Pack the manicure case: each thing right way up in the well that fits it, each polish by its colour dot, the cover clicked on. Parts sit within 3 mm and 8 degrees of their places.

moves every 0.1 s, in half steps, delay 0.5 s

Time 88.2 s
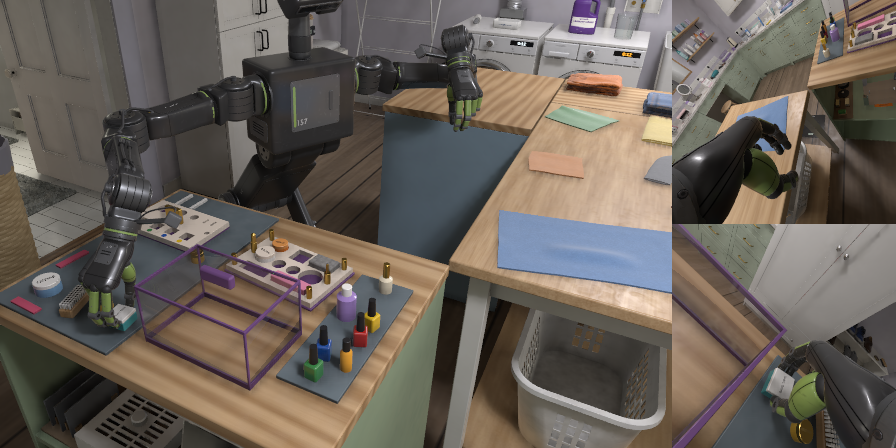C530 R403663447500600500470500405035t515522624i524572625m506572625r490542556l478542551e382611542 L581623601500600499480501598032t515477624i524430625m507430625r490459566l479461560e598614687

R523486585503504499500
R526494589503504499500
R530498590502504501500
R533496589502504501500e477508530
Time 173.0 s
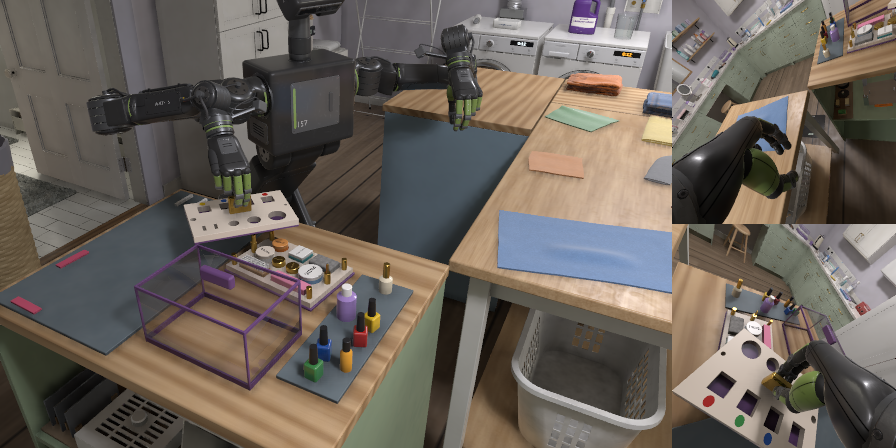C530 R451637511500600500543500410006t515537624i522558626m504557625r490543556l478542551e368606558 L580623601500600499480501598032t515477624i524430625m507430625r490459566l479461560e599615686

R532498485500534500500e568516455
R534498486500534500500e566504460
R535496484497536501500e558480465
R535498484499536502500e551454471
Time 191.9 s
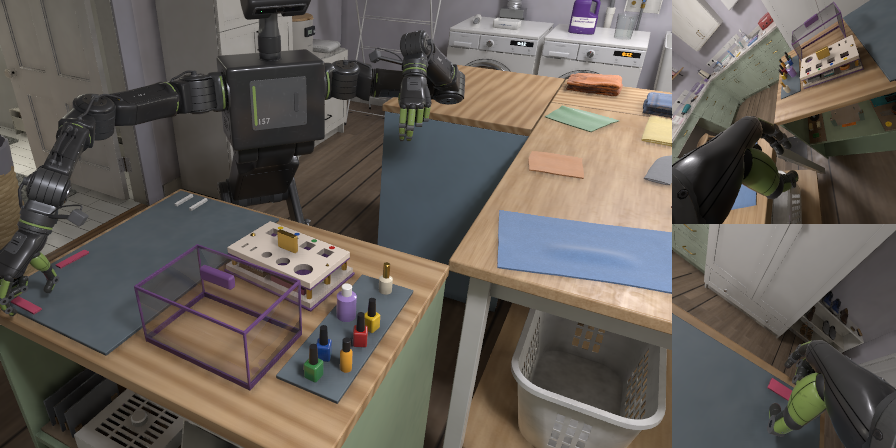C530 R355667458500600500452500412036t515512613i515583618m506543574r490540566l479539559e359607556 L545623581500600499506501600032t515477624i524430625m507430625r490459566l479461560e584615659

hold
Rt500502500i499500500
Rt500503499i500496499m500500499
Rt500503500i500499500m500501500
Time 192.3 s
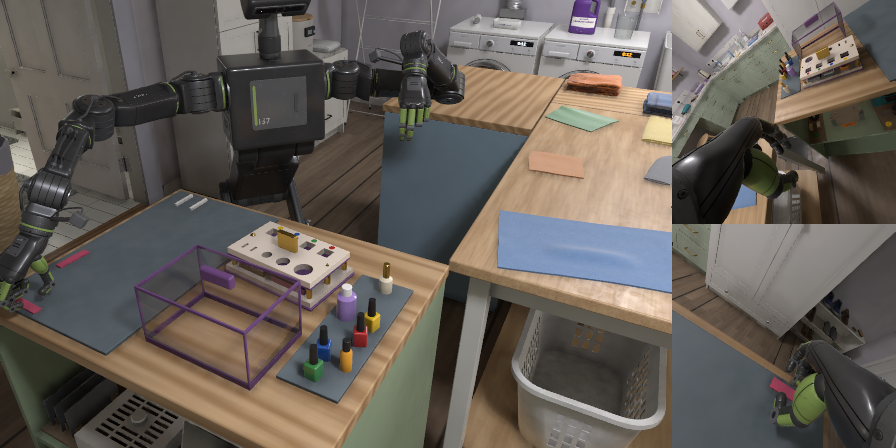C530 R355668458500600499452500412018t517524606i517571608m506543574r490540566l479539559e359607556 L545623581500600499506501600032t515477624i524430625m507430625r490459566l479461560e584615659

R501498503t500503499i500496499m500500499r500500499
R501504503t500501500i500499500m500500501r500501500
R500510504t501505498i501494498m500500498r500500498l500500499
R501512503t500501500i500499500m500500501r500500501l501500500
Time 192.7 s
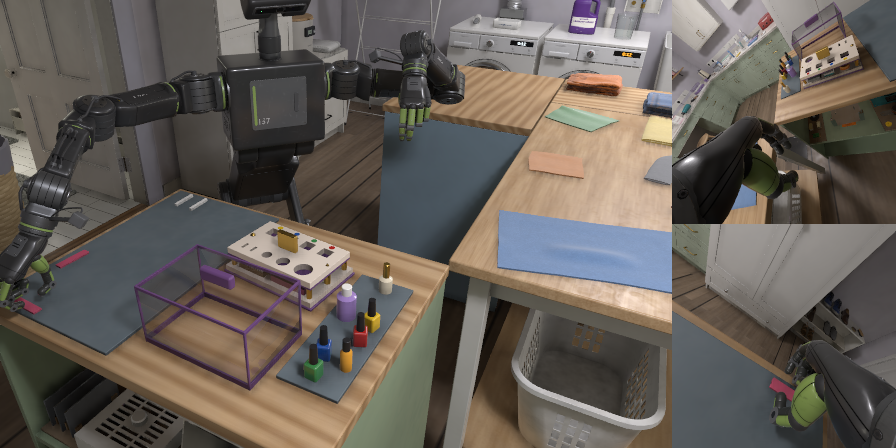C530 R355668458500600500452500412017t517524606i517568608m506543574r490540566l479539559e359607556 L545623581500600499506501600032t515477624i524430625m507430625r490459566l479461560e584615659

R499512502t501504499i501496499m500500498r500500499l500500499e506500496
R501510503t500499501i499503501m500500502r500500501l500500501
R501506503m500500501
Rt500498501i499503501
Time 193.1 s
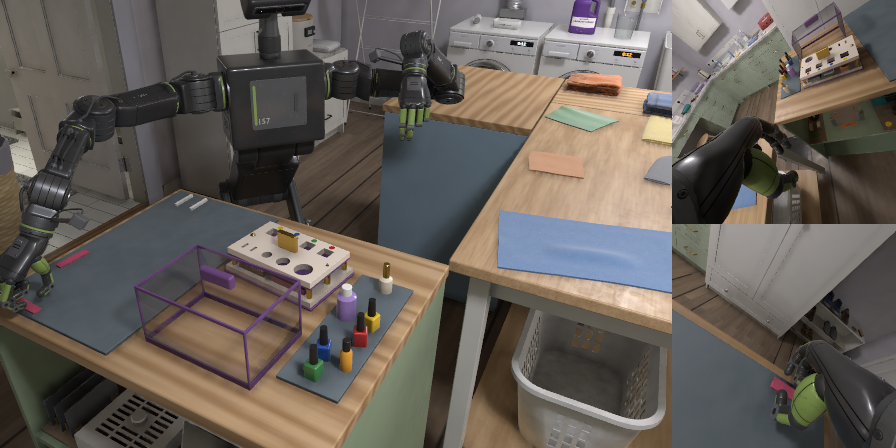C530 R355669458500600500452500412012t517527606i518565607m506544574r490540565l479539559e359608556 L545623581500600499506501600032t515477624i524430625m507430625r490459566l479461560e584615659

hold
hold
R502498501
R500500500
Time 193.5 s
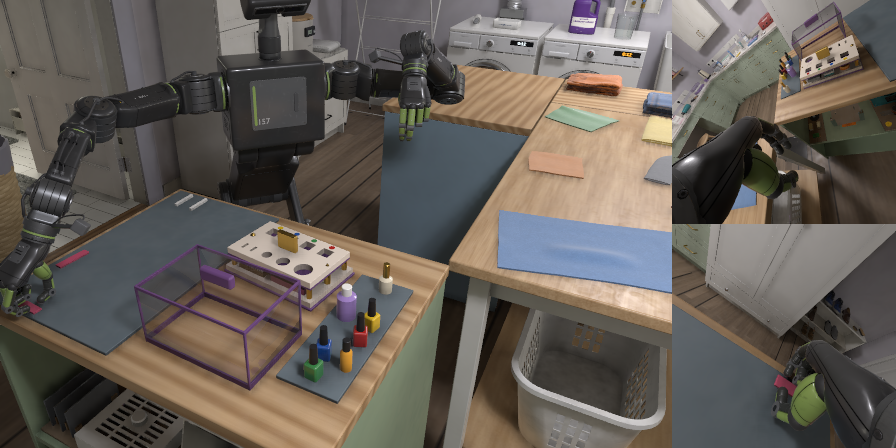C530 R355672458500600500452500412009t517530605i518564607m506543573r490540565l479539559e360608555 L545623581500600499506501600032t515477624i524430625m507430625r490459566l479461560e584616659

hold
R499500502
R501500503
R501500503
hold
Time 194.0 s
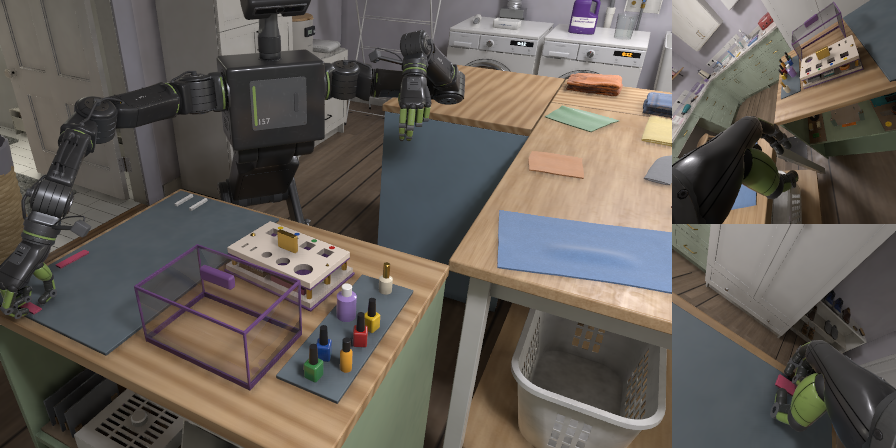C530 R355673458500600500452500412011t517528606i517566608m506543574r490540566l479539560e360608555 L545623581500600499506501600032t515477624i524430625m507430625r490459566l479461560e584615659

R501500503
hold
R501500503
hold
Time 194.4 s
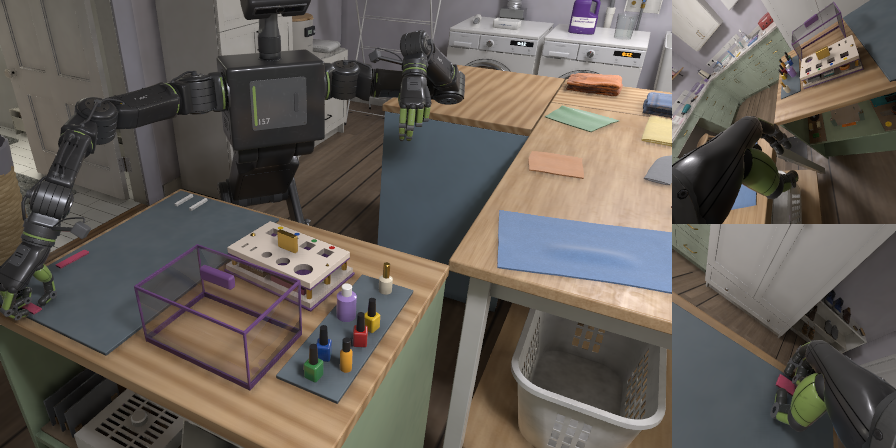C530 R355673458500600500452500412011t517528606i517566608m506543574r490540566l479539560e360609555 L545623581500600499506501600032t515477624i524430625m507430625r490459566l479461560e584615659

hold
hold
Ri500501501
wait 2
Rt500505500i500496501
hold
Ri500495500
Ri501495500
Rt500499500i500497500
Ri500498499m500500499
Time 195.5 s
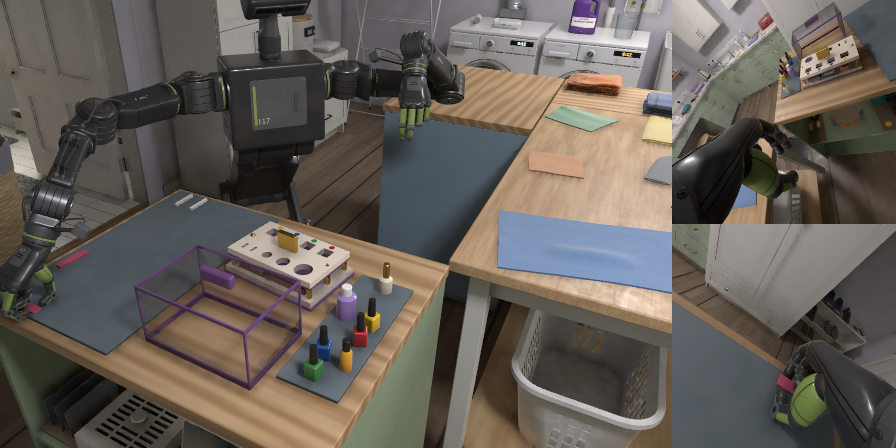C530 R355674458500600500452500412011t517528606i518566607m506543574r490540566l479539560e360609555 L545623581500600499506501600032t515477624i524430625m507430625r490459566l479461560e584616659

Rt500501498i500497498m500500497r500500497l500500497
Rl501500497
Rt501503499i501496499m500500497r500500497
Rm500500497r500500497l501501498
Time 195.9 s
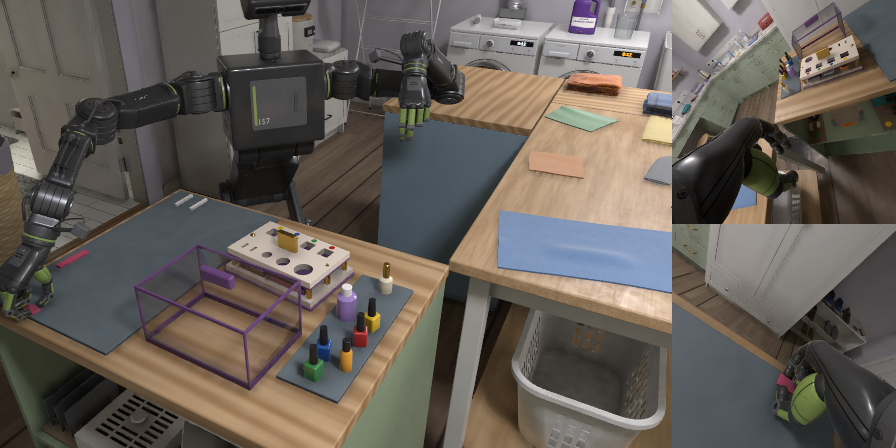C530 R355673458500600499452500412005t517533606i518562608m506543574r490540566l479539560e360609555 L545623581500600499506501600032t515477624i524430625m507430625r490459566l479461560e584616659

Rm500500497l500500498
Rt500503499m500500497r500500497l500500498
Rm500500497r500500497l500500498
hold
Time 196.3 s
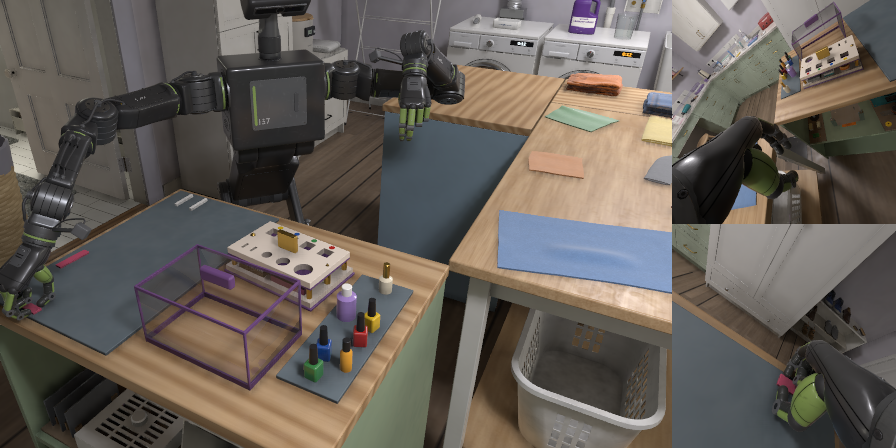C530 R355674458500600500452500412005t517532605i518562607m506544571r490540563l479539557e360609555 L545623581500600499506501600032t515477624i524430625m507430625r490459566l479461560e584616659

Rm500501498r500501498l500501498
hold
hold
R501494503i500496499m500500499r499502499
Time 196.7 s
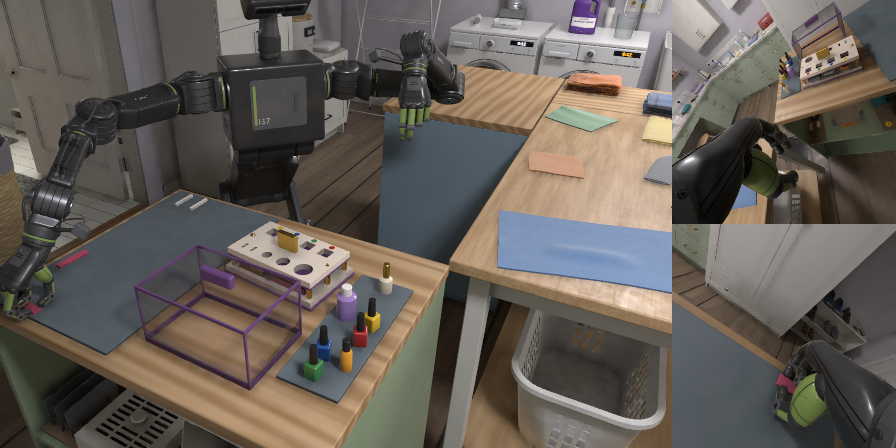C530 R355674458500600500452500412005t518532606i518562607m506544568r490540560l479540555e360609555 L545623581500600499506501600032t515477624i524430625m507430625r490459566l479461560e584615659

R501488503
R501482503
R501478503
R498478504
R498478504
R499480502
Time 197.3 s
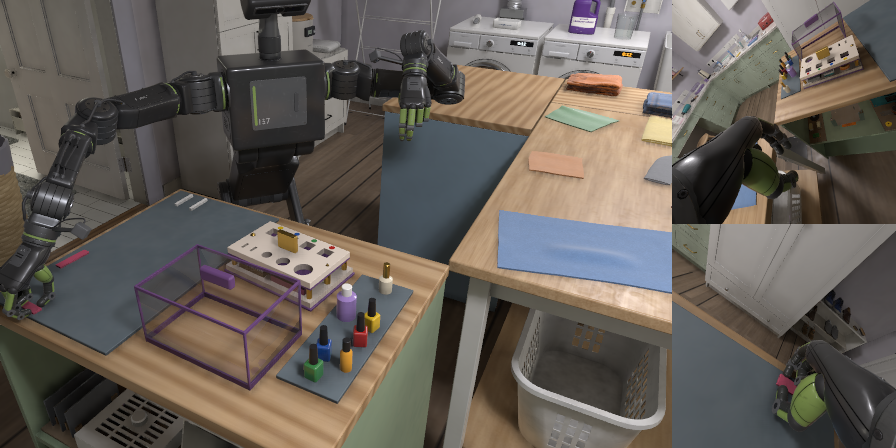C530 R355673458500600500452500412006t518532606i518561608m506545565r490541558l479541552e360609555 L545623581500600499506501600032t515477624i524430625m507430625r490459566l479461560e584616659

R499480502
R501484503
R501488503
hold
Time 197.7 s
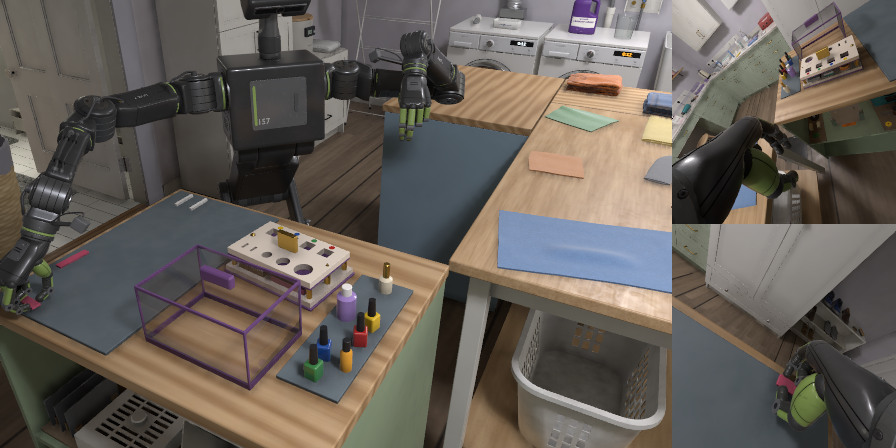C530 R355670458500600500452500412006t518532606i518561608m506544565r490542557l479541552e360608556 L545623581500600499506501600032t515477624i524430625m507430625r490459566l479461560e584615659

hold
hold
R501490503
R503482503
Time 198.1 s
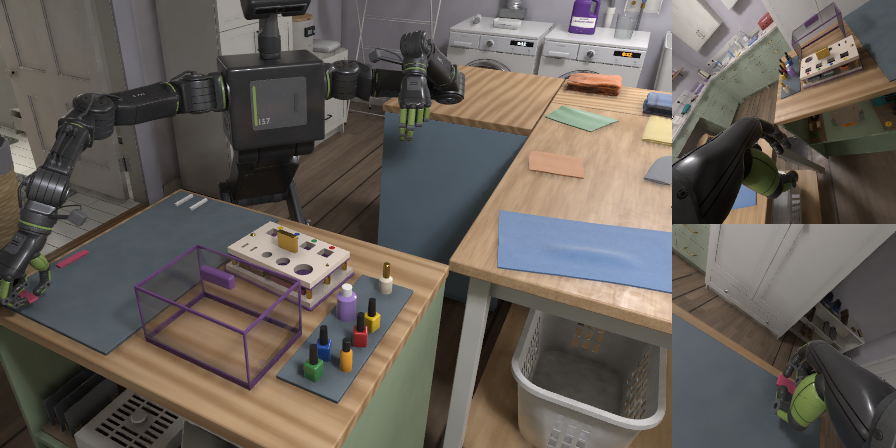C530 R355666458500600500452500412006t518532606i518561608m506544565r490542557l479541552e359606556 L545623581500600499506501600032t515477624i524430625m507430625r490459566l479461560e584615659

R504468506
R507458509499500497500
R517448516497500492500
R529446525494500489500
R537454530488502482500
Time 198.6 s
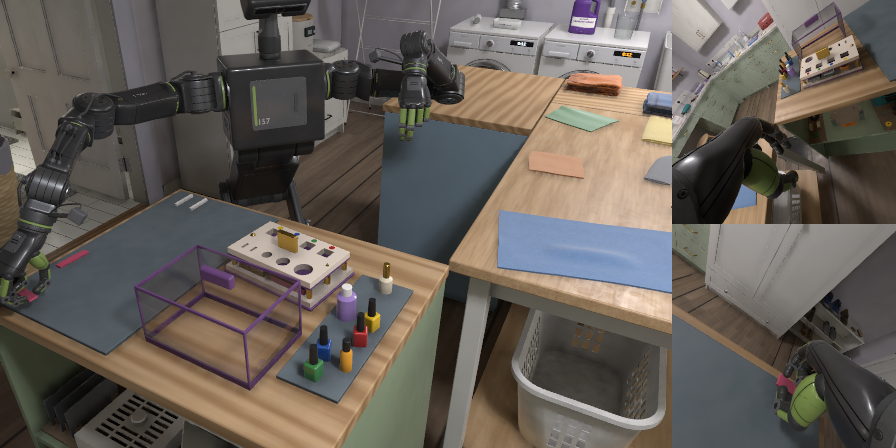C530 R355665458500600500452500412006t518532606i518561608m506544565r490542557l479541552e359606556 L545623581500600499506501600032t515477624i524430625m507430625r490459566l479461560e584615659

R544466531486502475500e458494539
R545472532485500472500e461498538
R547474532485500472500
R545476533487502473500
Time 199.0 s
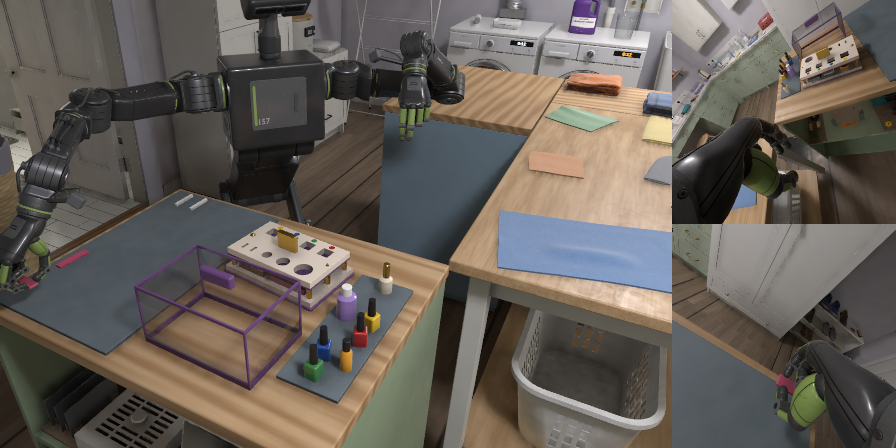C530 R357657460503600499452500412006t518532606i518561608m506544565r490542557l479541552e356603558 L545623581500600499506501600032t515477624i524430625m507430625r490459566l479461560e584615659

R545474532485502472500
R545474532485500474500
R545474532485500474500
R548478531485502472500
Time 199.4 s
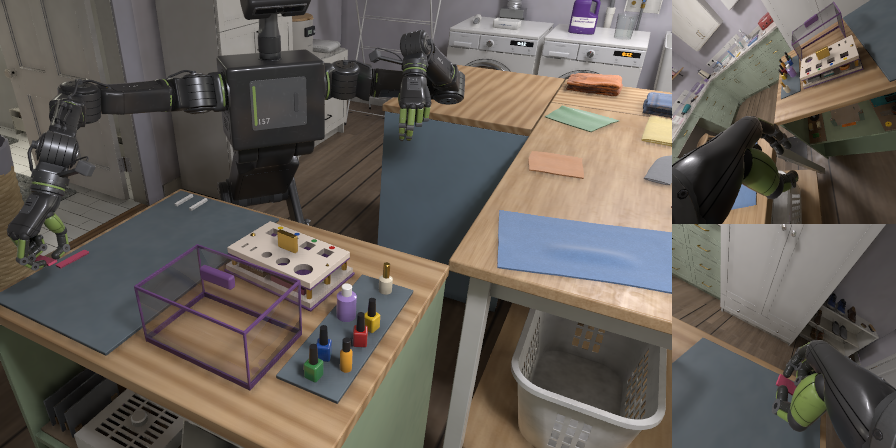C530 R367649466519597488451499413006t518532606i518561608m506544565r490542557l479541552e347601567 L545623581500600499506501600032t515477624i524430625m507430625r490459566l479461560e584616659

R550482531485502472500
R551486534485500474500
R553488535485500474500
R558490532485500474500
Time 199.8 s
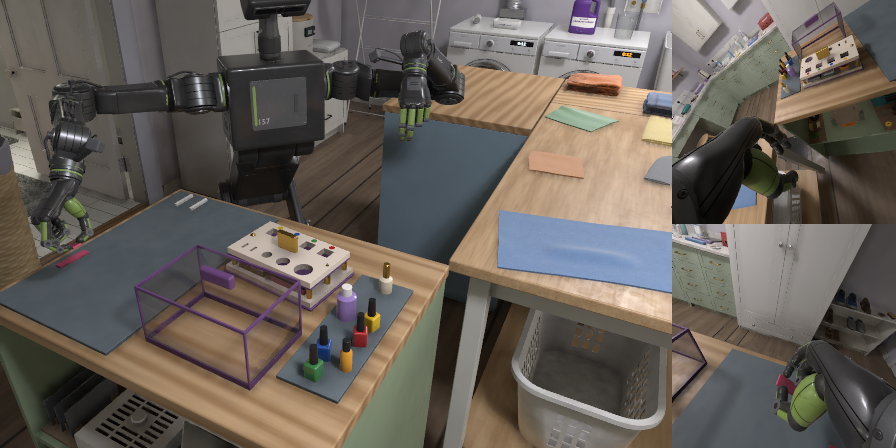C530 R378644472538590478450499413006t518532606i518561608m506544565r490542557l479541552e340605575 L545623581500600499506501600032t515477624i524430625m507430625r490459566l479461560e584616658

R562490532485502474500
R565494531485502474500
R568498530483502473500
R570500531483502473500
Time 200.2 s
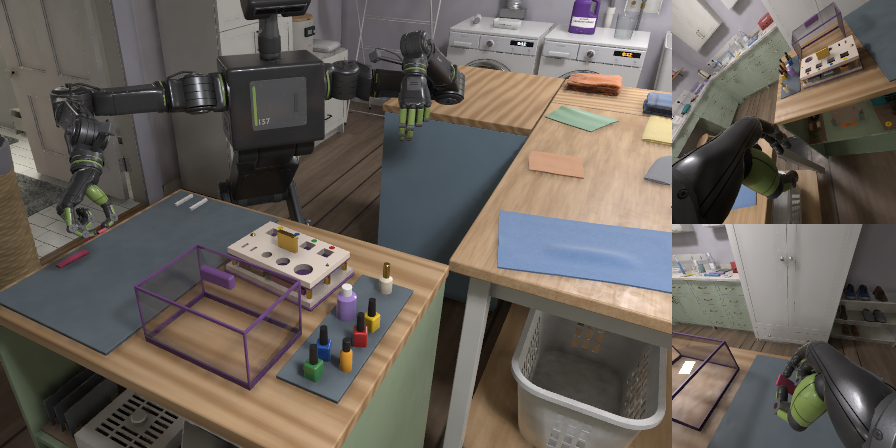C530 R389640478554577467449499414006t518532606i518561608m506544565r490542557l479541552e335608581 L545623581500600499506501600032t515477624i524430625m507430625r490459566l479461560e584616658

R571498531485502474500
R572500534485502474500
R571502533485500474500e518494471
R551500523489500480500e517496475
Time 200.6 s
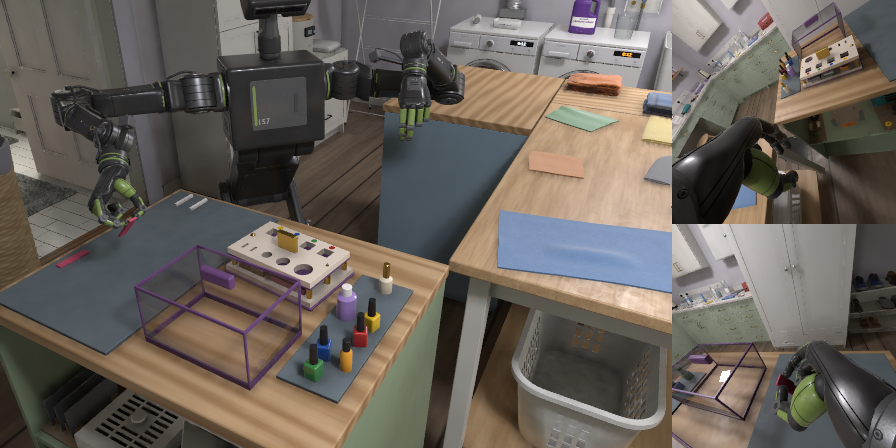C530 R403638485567561458448499415005t518532606i518561608m506544565r490542557l479541552e333611584 L545623581500600499506501600032t515477624i524430625m507430625r490459566l479461560e584616658

R533498514493500486500e512504481
R524500510495500491500
R521496511495500491500
R521496511495500491500
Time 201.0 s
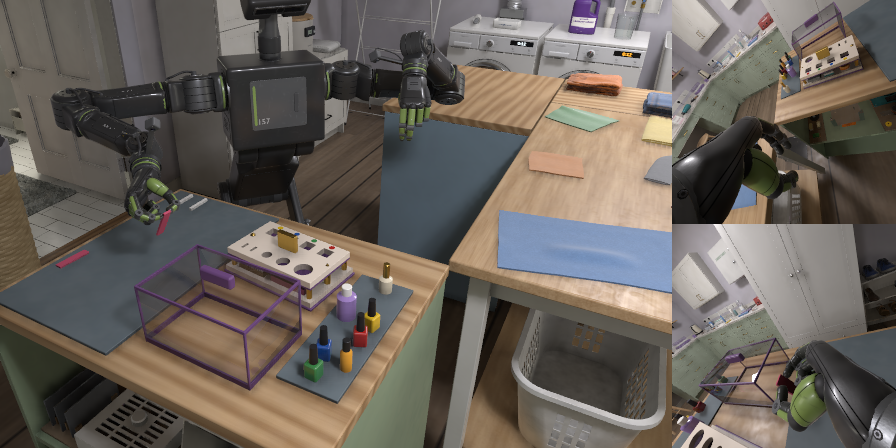C530 R419637492577541451446499416005t518532606i518561608m506544565r490542557l479541552e335611581 L545623581500600499506501600032t515477624i524430625m507430625r490459566l479461560e584616658

R520500510495500491500
R524498510493502491500e511562494
R533502514492502488500e518574492
R539502516489502485500e525580491
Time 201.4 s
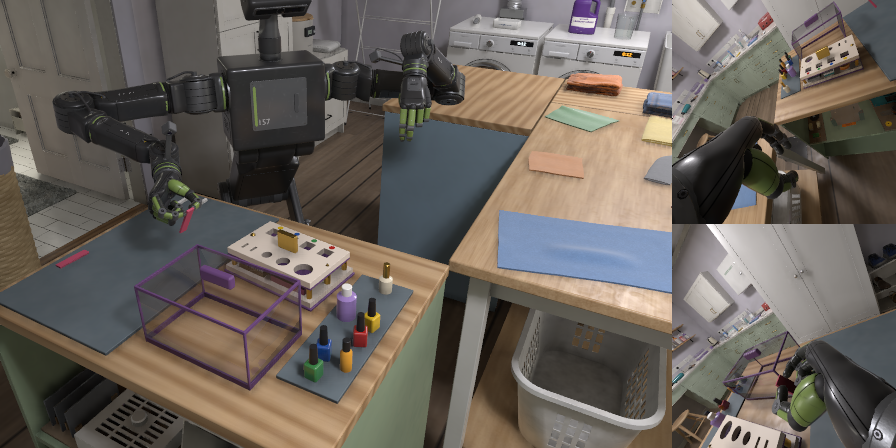C530 R429637495581529448446499416005t518532606i518561608m506544565r490542557l479541552e338611576 L545623581500600499506501600032t515477624i524430625m507430625r490459566l479461560e584616658

R543502516488502482500e532582490
R557504513489502480500e549588481
R569500507488502482500e566590477
R568500491492502488500e573582480
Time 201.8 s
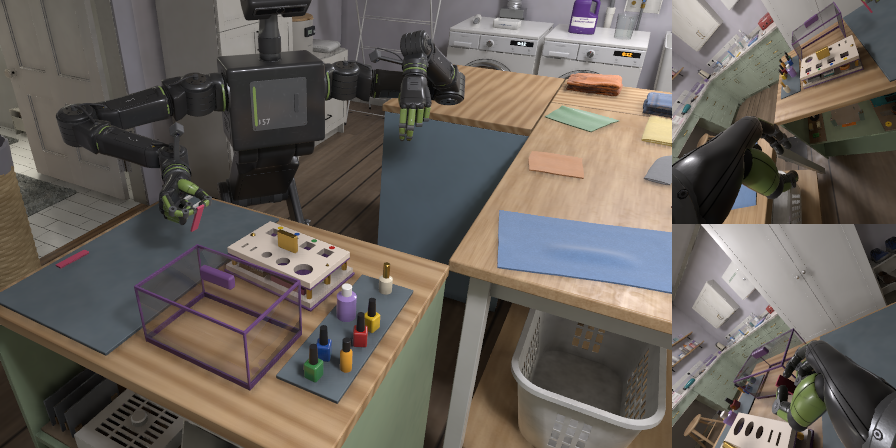C530 R434637497582522447446499416005t518532606i518561608m506544565r490542557l479541552e340621574 L545623581500600499506501600032t515477624i524430625m507430625r490459566l479461560e584616658

R561502478e571572484
R544508477499500497500e559556494
R531512482e545544501
R514514493e527532507
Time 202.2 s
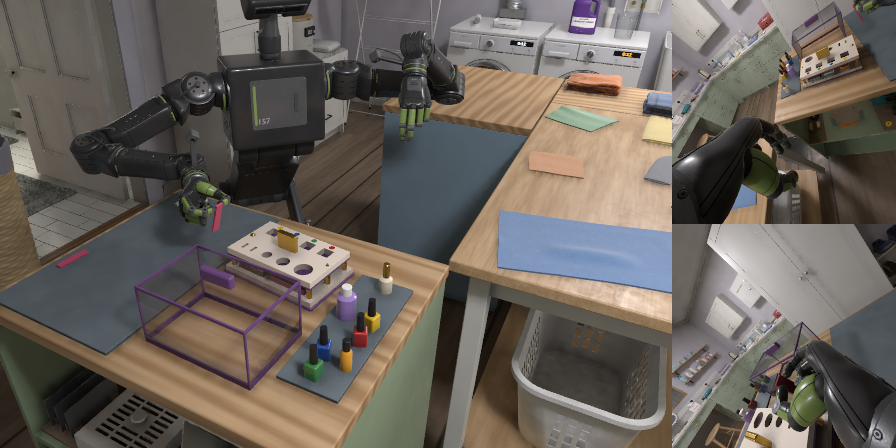C530 R444637500583507445445500417005t518532606i518561608m506544565r490542557l479541552e348639571 L545623582500600499506501600032t515477624i524430625m507430625r490459566l479461560e584616658

R504514500e511522509
Re504510506
hold
hold
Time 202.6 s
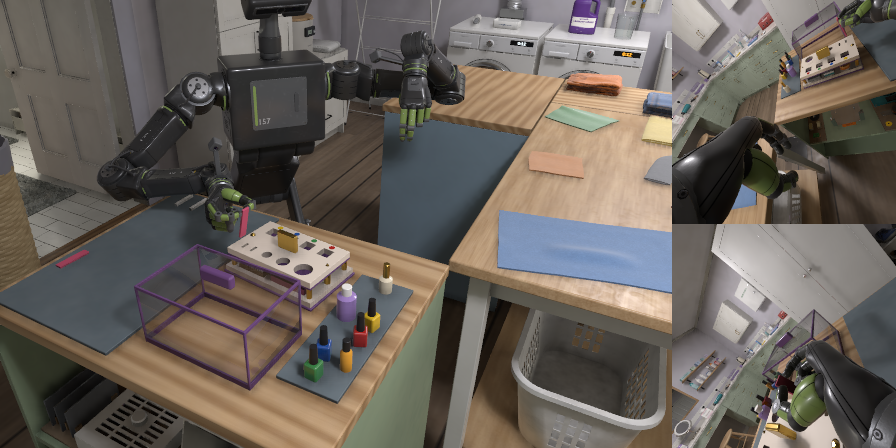C530 R457638496583500444444500417005t518532606i518561608m506544565r490542557l479541552e363655568 L545623581500600499506501600032t515477624i524430625m507430625r490459566l479461560e584616658

hold
hold
hold
hold
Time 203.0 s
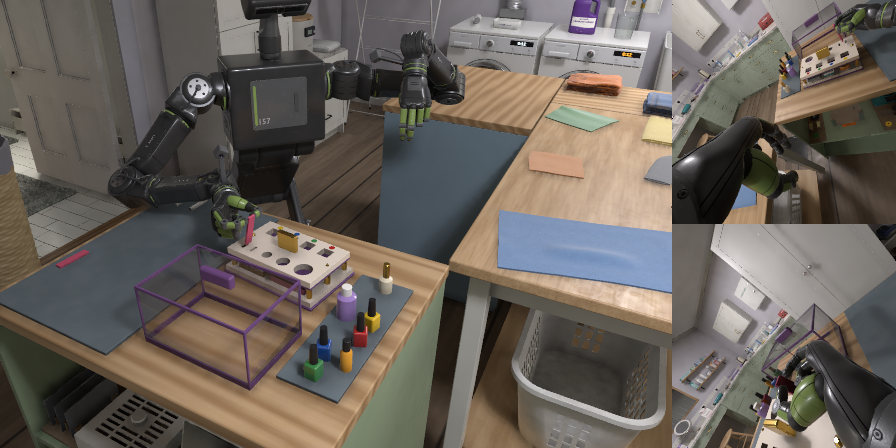C530 R459641495583500444444500417005t518532606i518561608m506544565r490542557l479541552e366659570 L545623582500600499506501600032t515477624i524430625m507430625r490459566l479461560e584616659

R497498501
R496498500
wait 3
R500498500504502500500
R502498496509506499500e515508495
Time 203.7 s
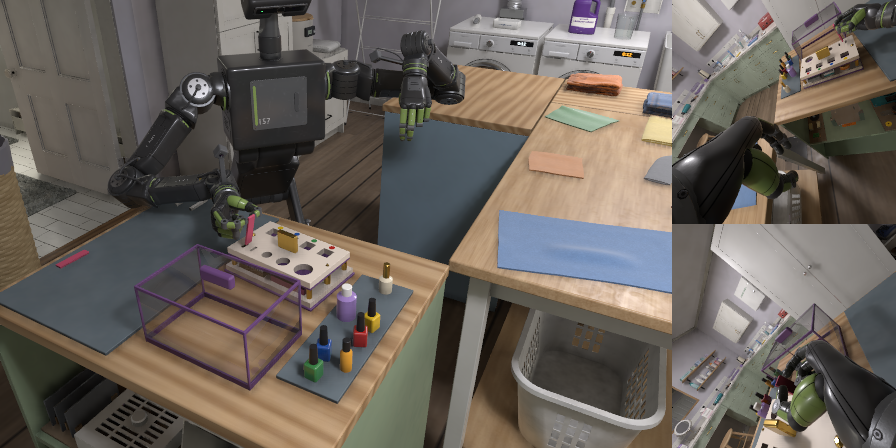C530 R459641495583500444444500417005t518532606i518561608m506544565r490542557l479541552e366659570 L545623581500600499506501600032t515477624i524430625m507430625r490459566l479461560e584616659

R502498494513506499500e523512496
R507500494518504494500e525516497
R499504497501500503500 B500500500
R499502497
hold
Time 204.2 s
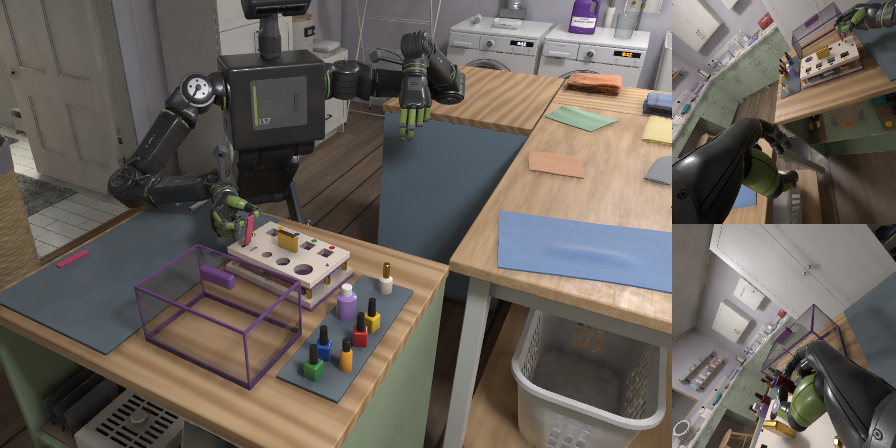C530 R459641494583501444444501417005t518532606i518561608m506544565r490542557l479541552e366659569 L545623581500600499506501600032t515477624i524430625m507430625r490459566l479461560e584616659

hold
hold
R499496502 L497496501
R497486501e502490501 L497486501e500488500
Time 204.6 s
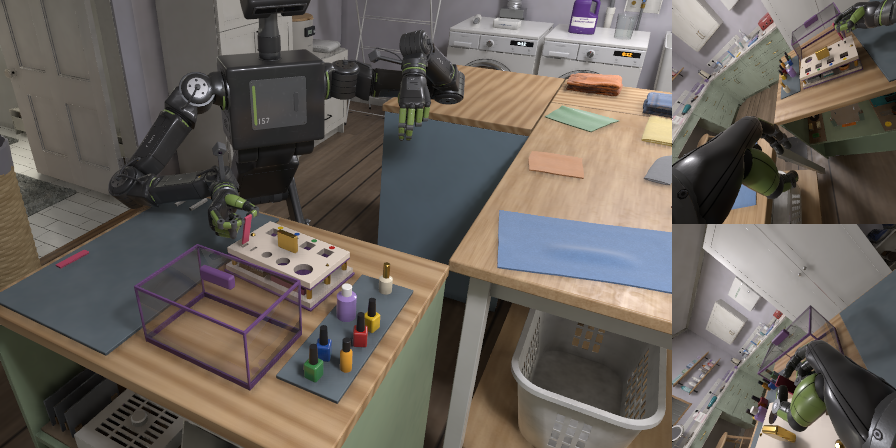C530 R458641494581502442442503419005t518532606i518561608m506544565r490542557l479541552e367660569 L545623582500600499506501600032t515477624i524430625m507430625r490459566l479461560e584616658

R498472499e502474501 L500472500e499474502
R498460499e500460500 L500460500e500462500
R499450502e501454498 L499450502e499456497
R498444504e502452496 L498444504e500452496
R497450503e501456498 L497450503e501454498
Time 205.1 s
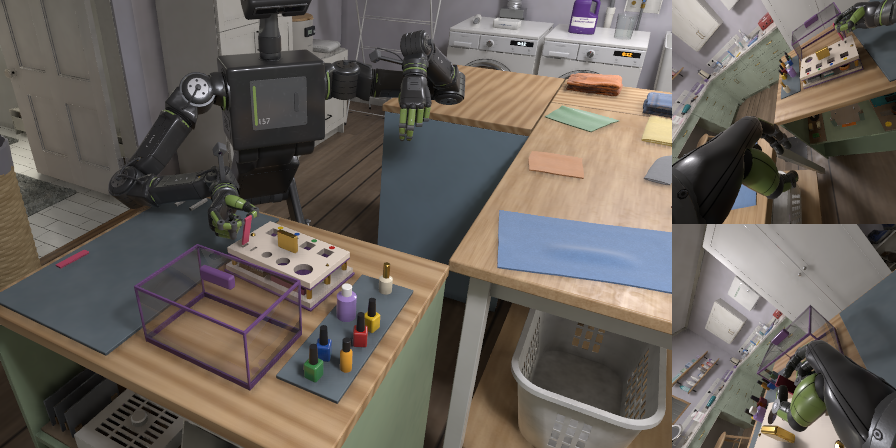C530 R458641493581503442442502419005t518532606i518561608m506544565r490542557l479541552e367660569 L545623581500600499506501600032t515477624i524430625m507430625r490459566l479461560e584616658

R497458501e500460500 L497458501e500460500
R499458502e501460498 L499456502e501460498
R499460502e500462500 L499460502e500462500
R499462502e500462500 L497462501e500462500
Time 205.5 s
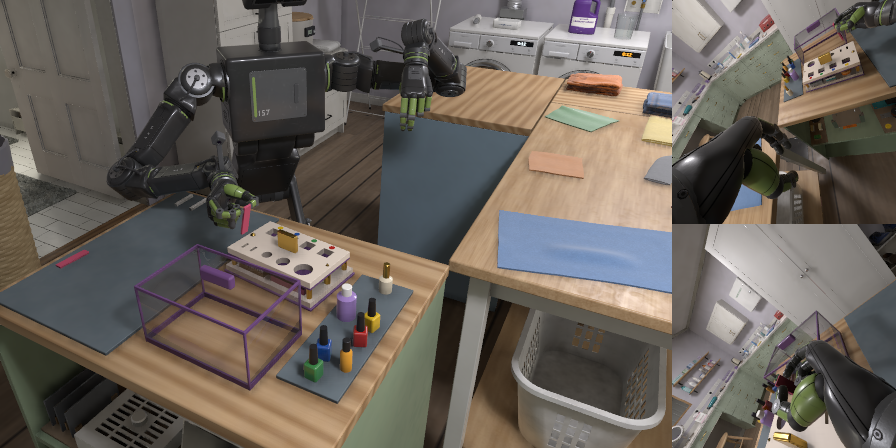C530 R458632493581503442442503419005t518532606i518561608m506544565r490542557l479541552e367652569 L545615581500600499506501600032t515477624i524430625m507430625r490459566l479461560e584608658

R497462501e502462501 L497462501e500462500
R497458501e500460500 L499458502e500462500
R499462502e502462501 L498462504e499462502
R498472504e500466504 L497472503e500466506
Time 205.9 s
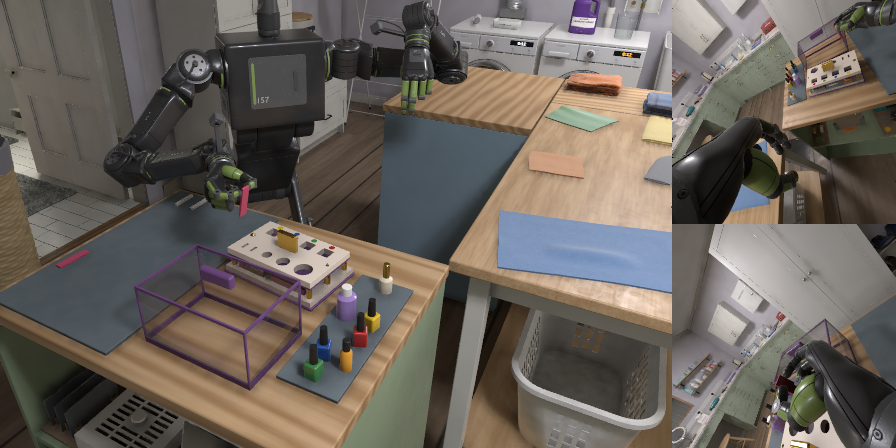C530 R458622493581503442442503419005t518532606i518561608m506544565r490542557l479541552e367642569 L545605581500600499506501600032t515477624i524430625m507430625r490459566l479461560e584598657

Re500482504
R497498501 L499498502
hold
hold
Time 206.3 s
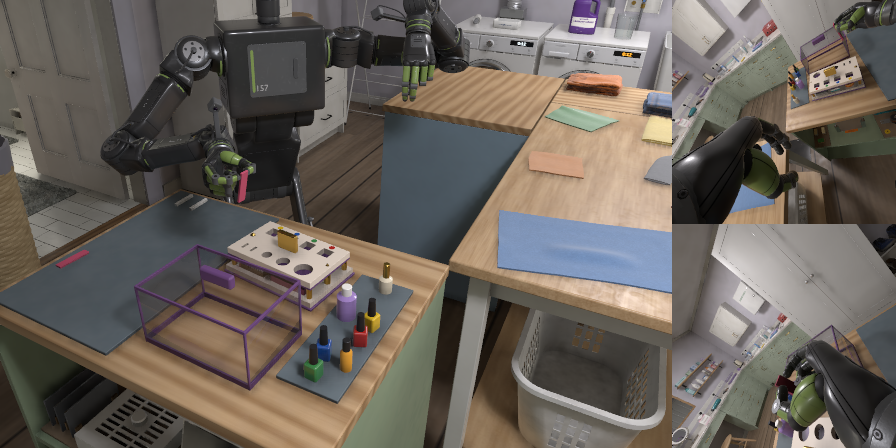C530 R458614493581503442442503419005t518532606i518561608m506544565r490542557l479541552e367634569 L545596581500600499506501600032t515477624i524430625m507430625r490459566l479461560e584590657

hold
B499501499
B491503496
B476506489
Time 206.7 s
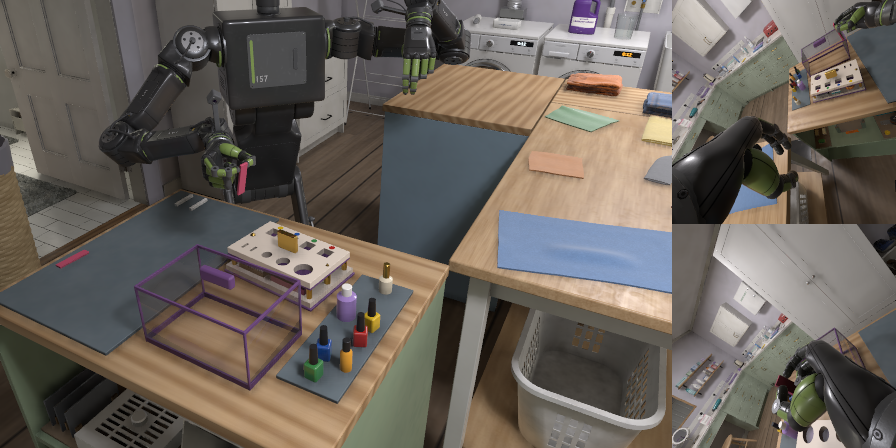C530 R458611493581503442442503419005t518532606i518561608m506544565r490542557l479541552e367629569 L545594581500600499506501600032t515477624i524430625m507430625r490459566l479461560e584585659

B465509484
B463510483
B471508487
B486504494
